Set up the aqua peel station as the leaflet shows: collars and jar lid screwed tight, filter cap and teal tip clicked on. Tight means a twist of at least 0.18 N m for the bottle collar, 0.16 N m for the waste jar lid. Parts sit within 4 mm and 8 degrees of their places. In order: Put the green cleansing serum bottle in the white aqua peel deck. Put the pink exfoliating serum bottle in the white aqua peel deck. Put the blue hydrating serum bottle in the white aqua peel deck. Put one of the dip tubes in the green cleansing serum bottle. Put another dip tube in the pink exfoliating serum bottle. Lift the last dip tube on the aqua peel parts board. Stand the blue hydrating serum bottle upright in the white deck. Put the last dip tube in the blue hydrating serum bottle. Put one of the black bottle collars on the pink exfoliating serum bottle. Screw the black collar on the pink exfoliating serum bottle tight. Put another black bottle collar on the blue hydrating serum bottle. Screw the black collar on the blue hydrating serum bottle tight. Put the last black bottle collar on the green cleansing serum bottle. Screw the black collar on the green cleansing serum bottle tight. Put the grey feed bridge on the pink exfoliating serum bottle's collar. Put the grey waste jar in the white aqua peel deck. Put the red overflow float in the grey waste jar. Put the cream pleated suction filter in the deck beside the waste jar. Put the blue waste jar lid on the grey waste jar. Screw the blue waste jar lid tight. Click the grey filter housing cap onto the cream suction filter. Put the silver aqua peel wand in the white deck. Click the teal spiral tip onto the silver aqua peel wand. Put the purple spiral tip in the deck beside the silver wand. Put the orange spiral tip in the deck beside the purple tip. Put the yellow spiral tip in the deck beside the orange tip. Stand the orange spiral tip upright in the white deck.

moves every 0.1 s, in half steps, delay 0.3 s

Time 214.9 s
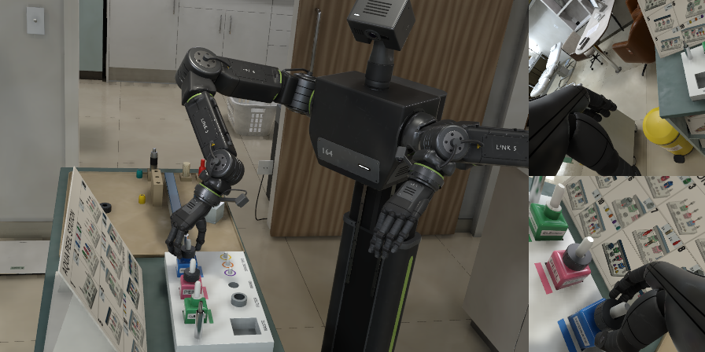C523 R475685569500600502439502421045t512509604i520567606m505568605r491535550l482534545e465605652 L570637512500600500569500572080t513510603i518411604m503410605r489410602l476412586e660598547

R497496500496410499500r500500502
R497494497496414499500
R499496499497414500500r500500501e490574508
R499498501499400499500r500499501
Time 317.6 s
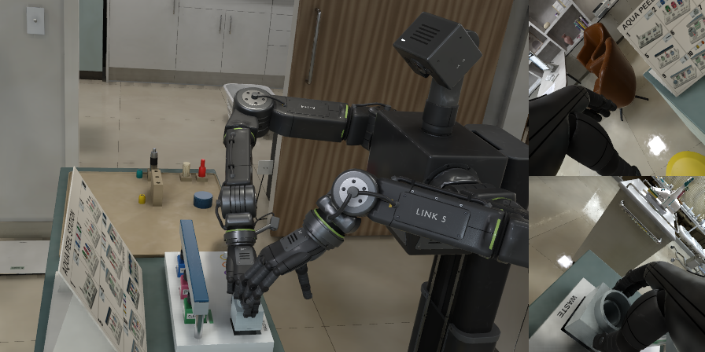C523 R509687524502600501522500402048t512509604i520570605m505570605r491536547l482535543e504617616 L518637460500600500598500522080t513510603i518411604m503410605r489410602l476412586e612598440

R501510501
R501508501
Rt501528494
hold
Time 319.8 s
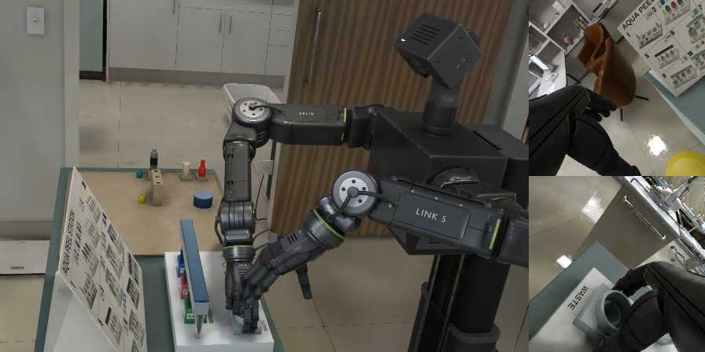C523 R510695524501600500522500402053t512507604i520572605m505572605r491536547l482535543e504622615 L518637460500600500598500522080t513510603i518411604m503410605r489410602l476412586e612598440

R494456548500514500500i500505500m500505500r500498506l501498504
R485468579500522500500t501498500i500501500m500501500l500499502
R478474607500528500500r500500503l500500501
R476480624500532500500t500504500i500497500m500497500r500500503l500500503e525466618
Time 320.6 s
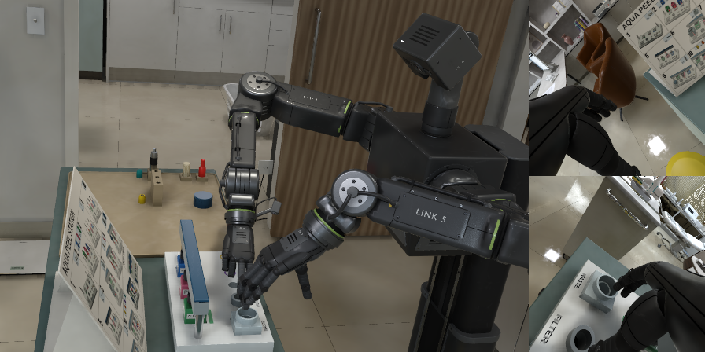C523 R505682544500600499502499400065t513500604i520578605m505578605r492534555l482533549e508609639 L518637460500600500598500522080t513510603i518411604m503410605r489410602l476412586e612598440

R475490631501534499500t500513499i499494500m500495499r500500498l500500499
R475494631501534499500t500502500i500497500m500497500r500499500l500500501e582524612
R475494634503534500500t500506499i500495499m500495499r500500499l501500500e593532609
R475494637503532500500t500497500i501500500m500499500r500500501l500500501e601534600
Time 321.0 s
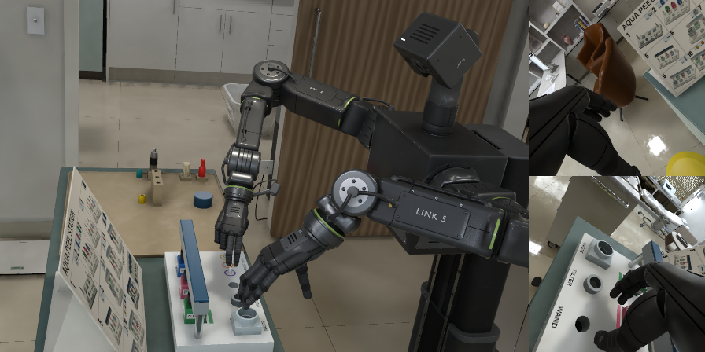C523 R500681567500600499482499402042t513513604i520567605m505568605r492534555l482533550e519608661 L518637460500600500598500522080t513510603i518411604m503410605r489410602l476412586e612598440

R475494637503532500500i500501500e603528586
R475496634501534499500e601526570
R471498636501534499500
R469500637503534500500
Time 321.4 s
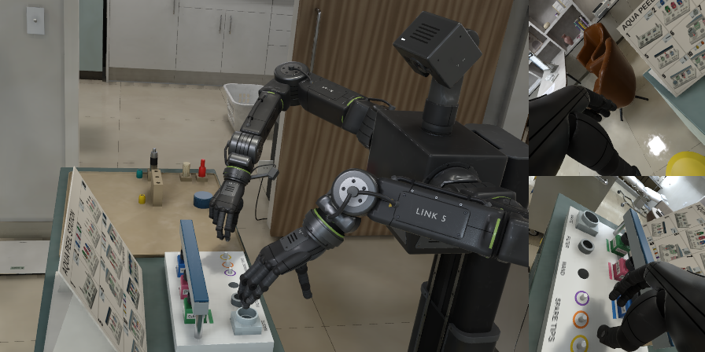C523 R496679590500600499463499407033t513517604i520563605m505563605r492534555l482533550e536614679 L518637460500600500598500522080t513510603i518411604m503410605r489410602l476412586e612598440

R471498641503534500500
R475496640503534500500
R477496638503534500500
R476498636503534500500
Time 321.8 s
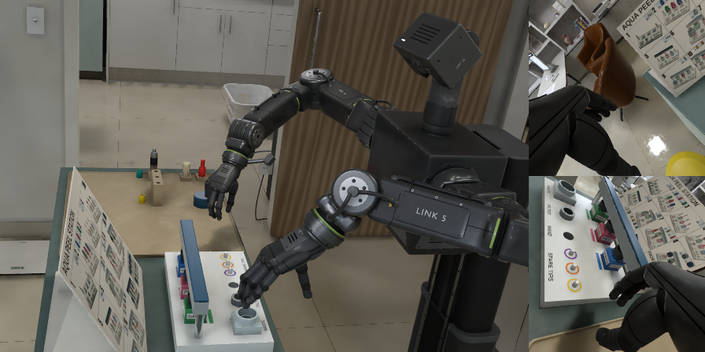C523 R490679614500600499445499417036t513515604i520564605m505564605r492534556l482533550e553619688 L518637460500600500598500522080t513510603i518411604m503410605r489410602l476412586e612598440

R475500634503534500500
R476502636503534500500
R475498637501534501500
R477496638501534501500e533516503
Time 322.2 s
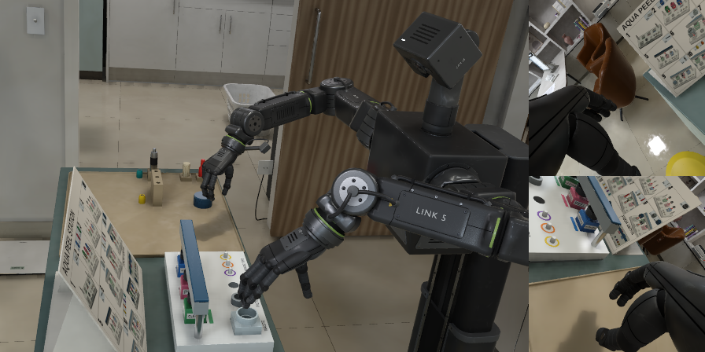C523 R486678637500600499429499430036t513515604i520564605m505564605r492534556l482533550e566624692 L518637460500600500598500522080t513510603i518411604m503410605r489410602l476412586e612598440

R478494637501534499500e523514502
R476494633501534499500
R476496633503534500500
R474496636503532500500
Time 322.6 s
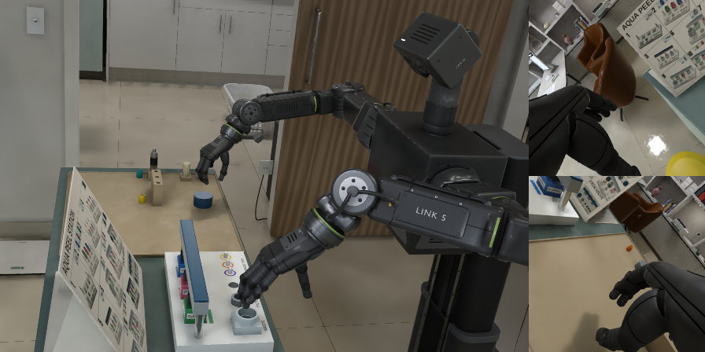C523 R481678661500600499416499446036t513515604i520564605m505564605r492534556l482533550e572626693 L518637460500600500598500522080t513510603i518411604m503410605r489410602l476412586e612597440

R475500637503534500500
R476502636503534500500
R479504635503534500500
R480506631503534500500
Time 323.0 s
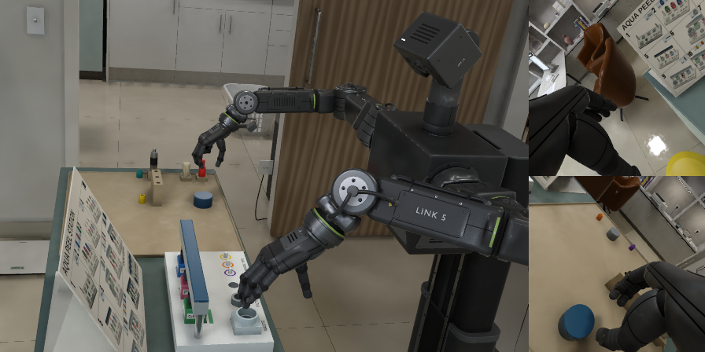C523 R477677684500600499407500463036t513515604i520564605m505564605r492534556l482533550e570625692 L518637460500600500598500522080t513510603i518411604m503410605r489410602l476412586e612598440

R481510621503532500500
R483516604504528501500
R488522576504520501500
R494526546504514501500
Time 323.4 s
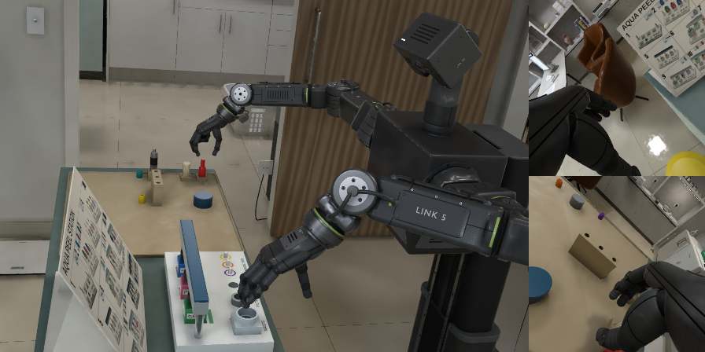C523 R473678707501600498402500483036t513515604i520564605m505564605r492534556l482533550e563623691 L518637461500600500598500522080t513510603i518411604m503410605r489410602l476412586e612598440

R497518521
R500510508
hold
hold
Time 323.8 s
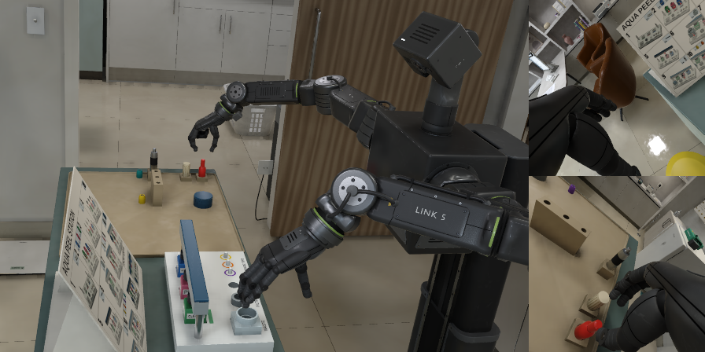C523 R470683719500600499400500494036t513515604i520564605m505564605r492534556l482533550e557621690 L517637461500600500598500522080t513510603i518411604m503410605r489410602l476412586e612598440

R503498500
hold
hold
R503498497
R504498496
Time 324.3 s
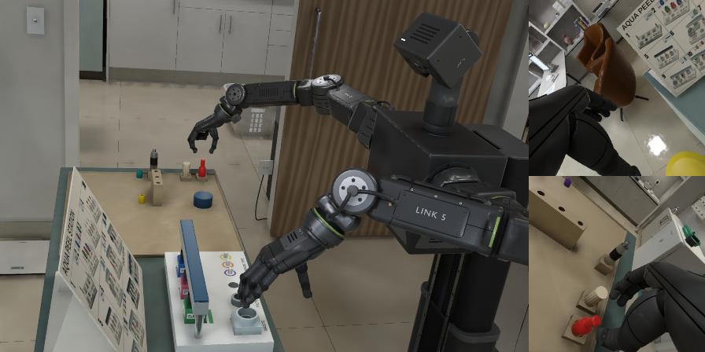C523 R470683720500600500400500495036t513515604i520564605m505564605r492534556l482533550e556621689 L518637461500600500598500522080t513510603i518411604m503410605r489410602l476412586e612598440

hold
R503496497
hold
hold
hold
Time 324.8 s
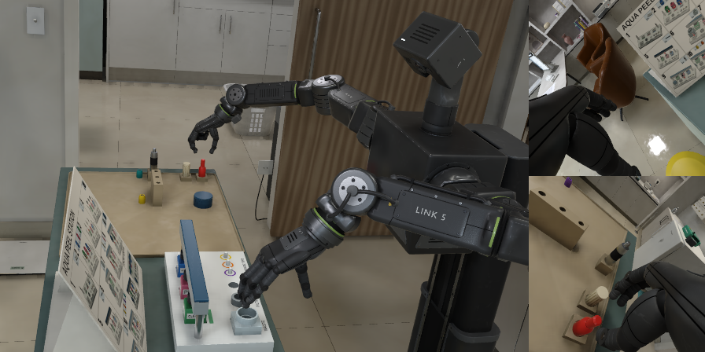C523 R470683719500600500400500495036t513515604i520564605m505564605r492534556l482533550e557621690 L518637461500600500598500522080t513510603i518411604m503410605r489410602l476412586e612598440

R503508500
R504518501
R504530501
R504534501
R501532501
R501524501
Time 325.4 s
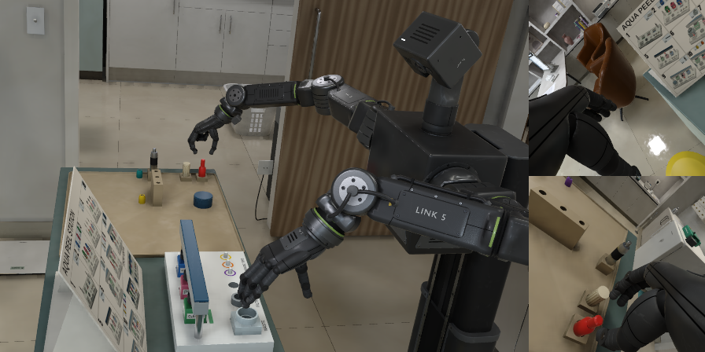C523 R470685720500600500400500495036t513515604i520564605m505564605r492534556l482533550e556621689 L518637461500600500598500522080t513510603i518411604m503410605r489410602l476412586e612598440

R501514501
hold
hold
Rt500502500i500498500m500498500
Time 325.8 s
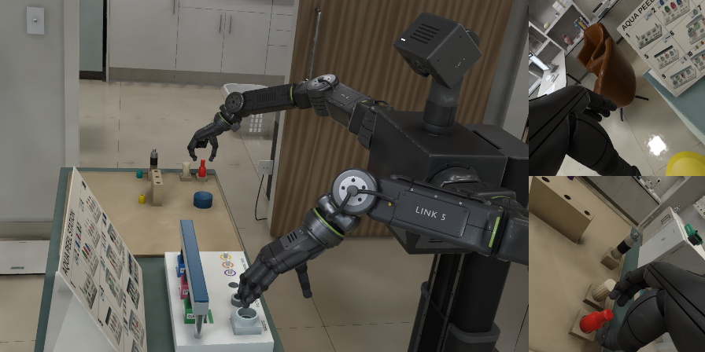C523 R470691720500600500400500495036t513515604i520564605m505564605r492534556l482533550e553622688 L518637461500600500598500522080t513510603i518411604m503410605r489410602l476412586e612598440

Rt500505500i500496500m500496500
Ri500496500m500496500
Ri500496500m500496500
Rt500503500i500496500m500496500
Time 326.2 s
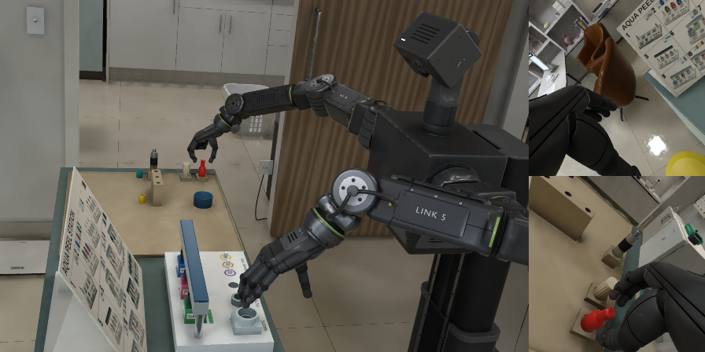C523 R470691720500600500400500495032t513517604i520562605m505562605r492534556l482533550e553622688 L518637461500600500598500522080t513510603i518411604m503410605r489410602l476412586e612598440

Ri500496500m500496500
Rt500503500i500496500m500496500
Rt500503500i500496500m500496500
Rt500503500i500496500m500496500
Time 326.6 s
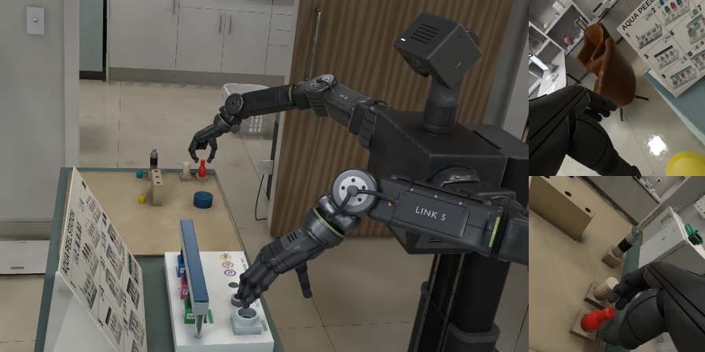C523 R470691720500600500400500495023t513521604i520557605m505557605r492534556l482533550e553622688 L518637461500600500598500522080t513510603i518411604m503410605r489410602l476412586e612598440

Rt500503500i500496500m500496500
Rt500503500i500496500m500496500
Rt500503500i500496500m500495500
Rt500504500i500495500m500495500
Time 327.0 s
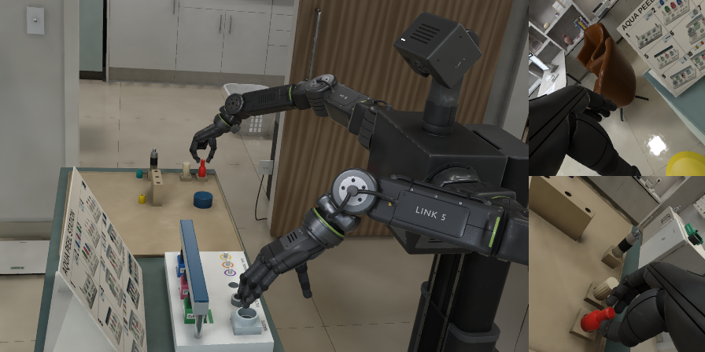C523 R470691720500600500400500495014t513525604i520552605m505552605r492534556l482533550e553622688 L518637461500600500598500522080t513510603i518411604m503410605r489410602l476412586e612598440

Ri500495500m500495500
R503496497t500499500i500500499m500495500
R503486497t500503499i499498499m500500499
R503474500t501509498i499496499m500499499r500500498l501500498
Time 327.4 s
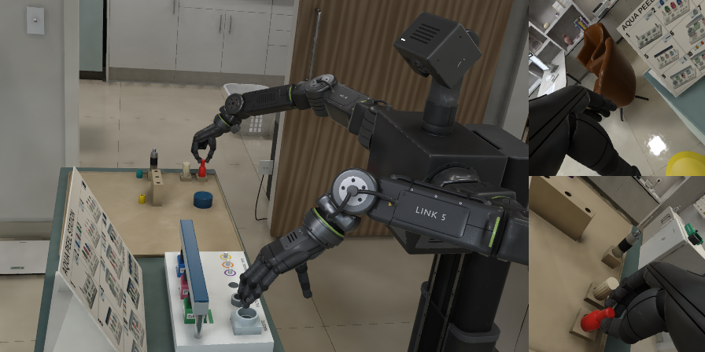C523 R470691720500600500400500495007t513527605i520548606m505546605r492534556l482533550e553622688 L518637461500600500598500522080t513510603i518411604m503410605r489410602l476412586e612598440

R501462501t500507498i500497499m500501499
R502460504i500496499m500499500r500500497
R500470503t501504499i499495498m500498499l500500498
R501484501r500500498l500500498
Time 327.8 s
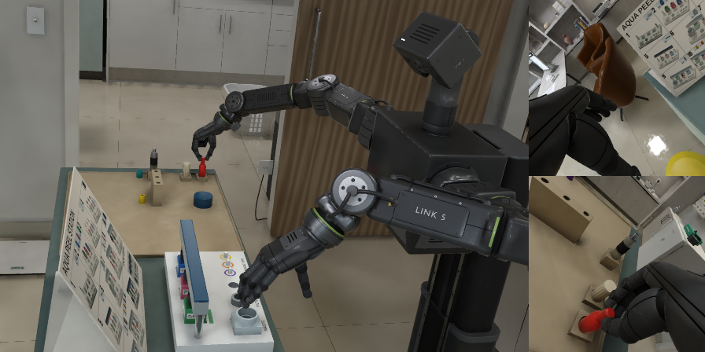C523 R470688720500600500400500495006t513528604i520549606m505545605r492534554l482533549e555622689 L518637461500600500598500522080t513510603i518411604m503410605r489410602l476412586e612598440

Rr500501498l500500498
hold
hold
R503490481500496500500
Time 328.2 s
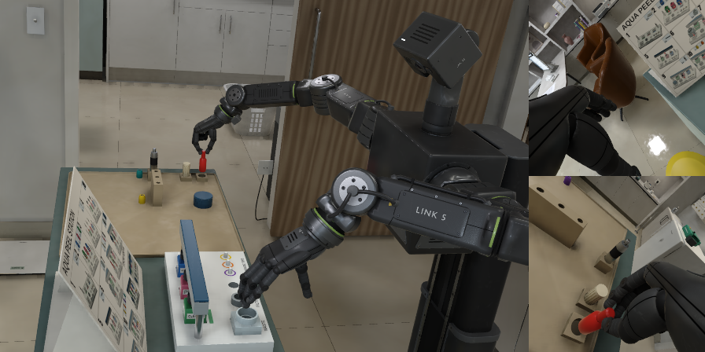C523 R470684721500600500400500495006t512528604i520548605m506545604r492534551l482533547e555621689 L518637461500600500598500522080t513510603i518411604m503410605r489410602l476412586e612597440

R504480460500492500500
R509472427499484501500t502506499m499500500l500501499
R512470400499480501500
R516474382499476501500t502507498m500499500r500501499
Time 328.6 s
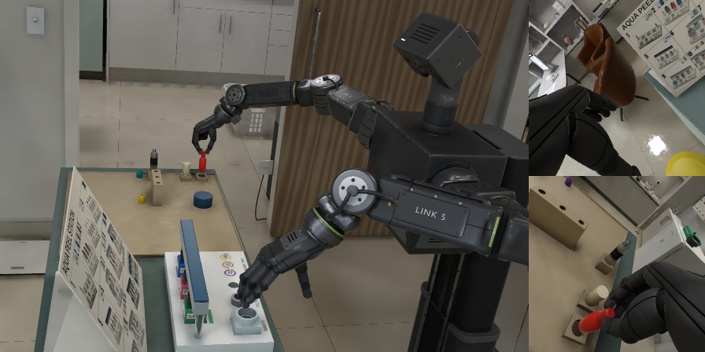C523 R470683718501600500400501493006t512528604i520548605m506544604r492534551l482533546e557621690 L517637461500600500598500522080t513510603i518411604m503410605r489410602l476412586e612598440

R515476370500474500500t502507498i499495499
R518482368500472500500t502508497i499494498m500498499r500501498l500500499
R519486366497472500500t502507498
R521488367497474500500i498493498
